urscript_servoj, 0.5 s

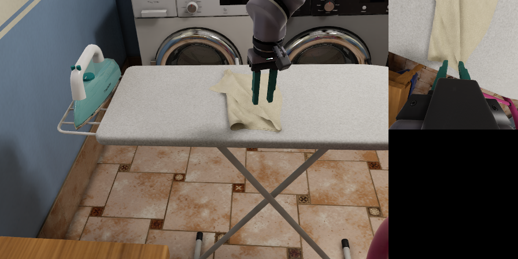R joints -54 48 5 89 -19 45 32, 588 456 952, 6 5 -100, 32 -95 -3, 26. Camera -301 474 1554, 78 14 -62, 12 -99 -8
servoj([-0.9342, 0.8418, 0.0847, 1.5509, -0.3378, 0.7871, 0.5592])
rq_move(171)

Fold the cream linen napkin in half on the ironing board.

servoj([-0.8946, 0.9903, 0.1550, 1.2028, -0.4582, 0.9002, 0.2124])
